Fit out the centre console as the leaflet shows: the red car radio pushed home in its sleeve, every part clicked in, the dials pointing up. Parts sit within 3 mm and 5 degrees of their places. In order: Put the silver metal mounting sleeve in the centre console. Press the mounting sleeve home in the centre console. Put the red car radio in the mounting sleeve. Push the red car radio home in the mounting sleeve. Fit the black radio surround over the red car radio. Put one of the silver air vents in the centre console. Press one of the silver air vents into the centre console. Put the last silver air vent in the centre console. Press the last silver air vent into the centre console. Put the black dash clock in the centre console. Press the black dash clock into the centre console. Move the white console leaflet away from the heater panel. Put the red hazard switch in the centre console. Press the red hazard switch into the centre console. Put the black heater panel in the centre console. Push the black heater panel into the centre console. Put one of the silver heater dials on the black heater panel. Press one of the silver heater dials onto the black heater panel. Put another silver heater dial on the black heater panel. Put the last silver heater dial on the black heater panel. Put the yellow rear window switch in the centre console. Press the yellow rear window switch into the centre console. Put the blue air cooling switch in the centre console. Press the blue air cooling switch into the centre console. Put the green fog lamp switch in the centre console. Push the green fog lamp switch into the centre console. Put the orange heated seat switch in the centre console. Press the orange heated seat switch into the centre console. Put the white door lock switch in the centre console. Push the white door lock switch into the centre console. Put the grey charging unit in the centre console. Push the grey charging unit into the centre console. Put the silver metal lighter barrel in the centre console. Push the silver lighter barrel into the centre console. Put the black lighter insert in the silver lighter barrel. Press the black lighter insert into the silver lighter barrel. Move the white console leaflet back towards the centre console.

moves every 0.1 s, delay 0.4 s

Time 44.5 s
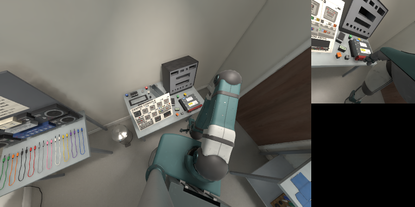C561 R565719313500600500533500594096t515488623i521606624m504606625e573588325 E520562

hold
E509499
E530497
E562493
E596489
E624486
E642484
E648484
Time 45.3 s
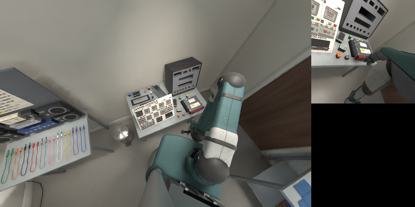C560 R570719309500600500539500592096t515488623i521606624m504606625e579588319 E523561

E642484
E623486
E594490
E558494
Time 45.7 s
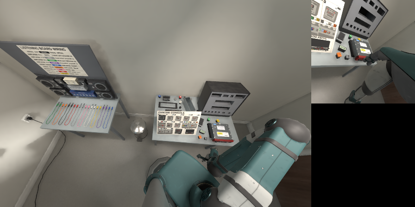C557 R598720261500600500579500561096t515488623i521606624m504606625e610589266 E553558

hold
hold
hold
hold
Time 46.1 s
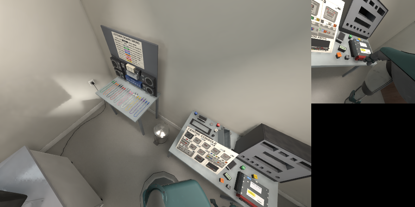C554 R599721207500600500599500514096t515488623i521606624m504606625e612590205 E582555

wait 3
E492500
E477500
E456500
E434500
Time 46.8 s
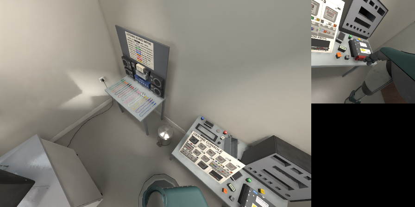C553 R597721200500600500600500508096t515488623i521606624m504606625e611591198 E586554

E411500
E389500
E369500
E352500
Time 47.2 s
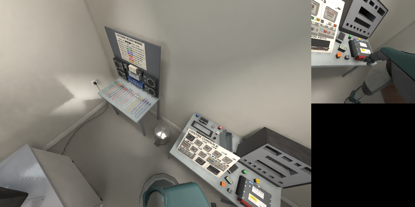C553 R600721212500600500598500519096t515488623i521606624m504606625e614591210 E580554

E337500
E326500
E318500
E313500
